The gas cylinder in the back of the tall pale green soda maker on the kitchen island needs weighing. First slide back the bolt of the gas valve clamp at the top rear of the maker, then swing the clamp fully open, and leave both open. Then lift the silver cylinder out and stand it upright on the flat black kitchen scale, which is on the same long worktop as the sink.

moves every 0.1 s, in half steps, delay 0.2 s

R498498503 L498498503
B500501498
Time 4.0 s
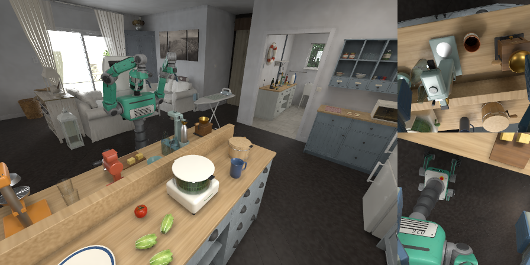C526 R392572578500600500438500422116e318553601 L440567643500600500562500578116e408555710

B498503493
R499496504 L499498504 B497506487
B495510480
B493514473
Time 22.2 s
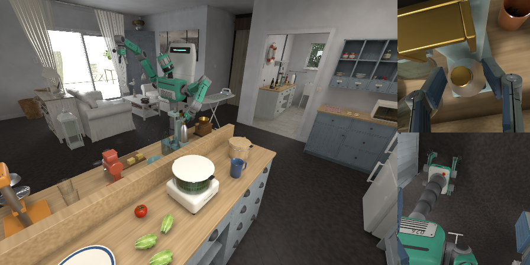C526 R311535697500600500425500566116e336517771 L472637569456581540567500575045e513561626

L501496503500500500460
L499496504500500500460
L498496506500500500475
hold
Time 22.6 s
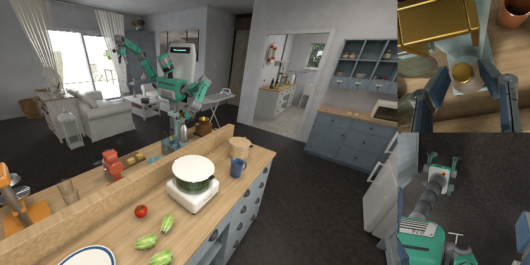C526 R310535697500600500425500566116e336517771 L472637568456581539567500575025e512562625

L501492506
L502478504
L502458504501500503500
L503440502
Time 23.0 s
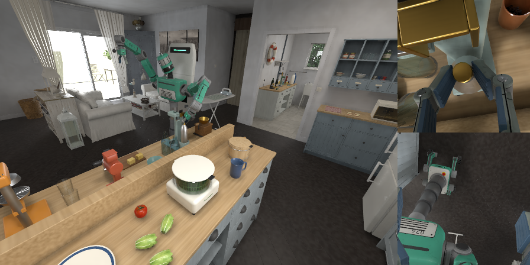C526 R311535697500600500425500566116e336517771 L473637568456581539567500575023e512562625

L507430500501500503500
L507428500502500504500
L506430499502500504500
L514430493501496503500
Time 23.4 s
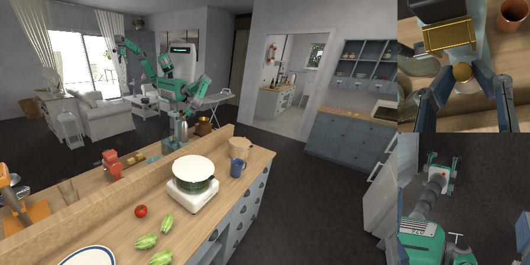C526 R311535697500600500425500566116e336516771 L474624567455579541567500575023e512558627

L522426488498492499500
L532426500497482498500
L537430517497472498500e542474538
L540438537498464499500e554464556
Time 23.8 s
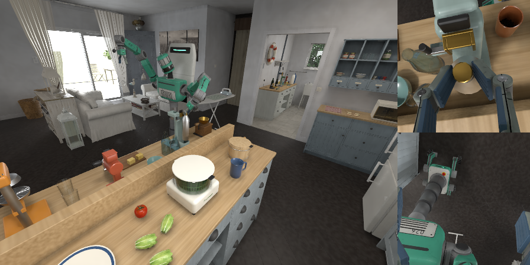C526 R310535697500600500425500566116e336516771 L477613564453579539563500577023e512556628

L538448547499464497500e531444562
L530454549501464498500e476412561
L520458545501466498500e433402554
L510462543499464497500e418412546
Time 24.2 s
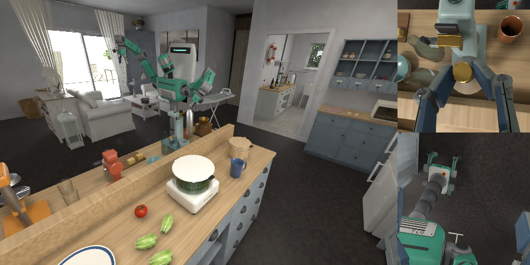C526 R311535697500600500425500566116e336517771 L485603571446580525542500591023e521546641

L504468544501464498500e422430544
L506468545500462500500e426442542
L508468546500462500500e431452543
L503470545501462498500e433460542
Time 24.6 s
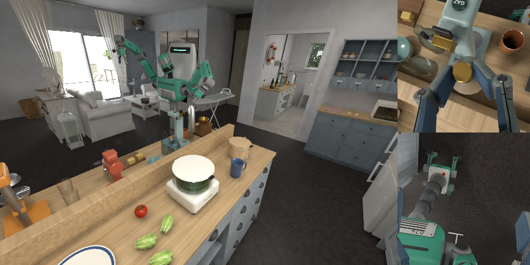C526 R310535697500600500425500566116e336517771 L488597579442581509515500599023e507526654

L494474544503462499500e434466540
L484478542502462501500e422470537
L475480541500462500500e406476533
L472482542501462498500e393484530
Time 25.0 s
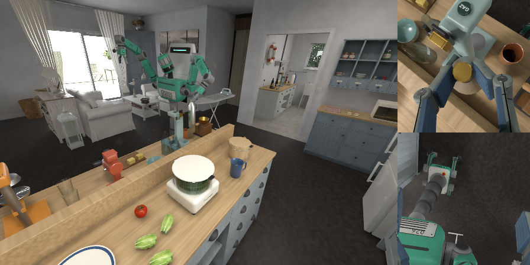C526 R311535697500600500425500566116e336517771 L488593588442581492487500599023e493516665

L472482542503464499500e390494525
L476482537502470501500e401504515
L482484527500476500500e420510509
L492488516500486500500e451508501
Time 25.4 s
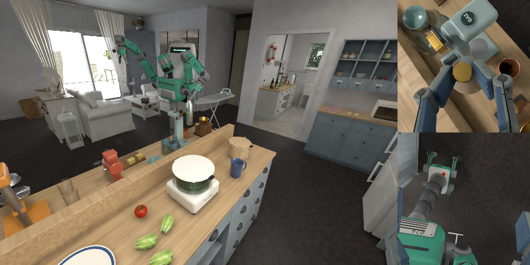C526 R310535697500600500425500566116e336517771 L482590596446581477460500592023e471511673

hold
hold
hold
hold
